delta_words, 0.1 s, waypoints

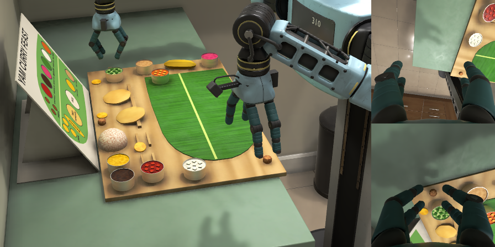R -259 772 1748, 0 100 0, 100 0 -6, 35, tips 19 -26 131, 19 25 131, -19 25 131, -19 -26 131. L 108 630 1025, 0 100 0, -36 0 93, 112, tips 19 66 131, 19 -66 131, -19 -66 131, -19 66 131. Base. Camera 843, -2 51 86, 100 3 0

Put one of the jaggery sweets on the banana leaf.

R right 2 down 29 away 1 tipaway 0 open 1t500500499i500500500m500500500r500501499 L right 0 B501501500
